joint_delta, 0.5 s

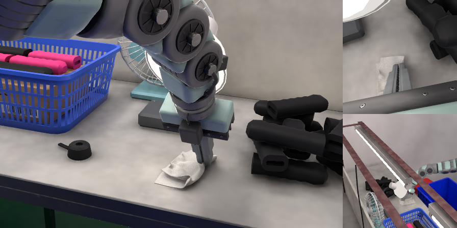R joints 4 8 21 11 49 -18 -29, 645 -336 22, 48 -11 -87, -14 -99 5, 2. Torso joints 371. Camera 48 -402 355, 90 20 -39, 25 -97 6

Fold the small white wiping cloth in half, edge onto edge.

R509501498500508498493518
